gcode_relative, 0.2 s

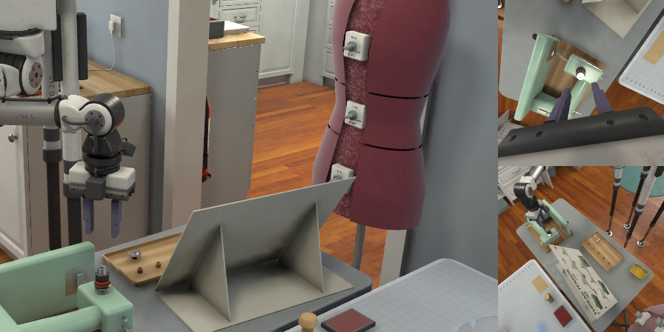R 780 71 247, 0 0 -100, 56 83 0, 39. Base. Camera 2052 -250 901, -84 41 -37, 41 91 7

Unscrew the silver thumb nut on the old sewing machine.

G91 G1 X3.0 Y-1.5 Z-4.3 A-0.1 B0.4 C-0.2 S39.2
